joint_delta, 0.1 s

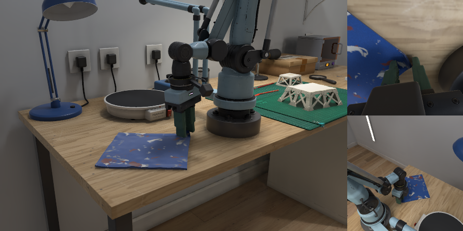R joints 9 -8 152 -1 96 68, 158 -31 774, -10 0 -99, -97 -22 10, 28. Camera 674 582 1084, -58 -75 -32, -79 61 0

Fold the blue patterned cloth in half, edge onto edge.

R504467461499500491500
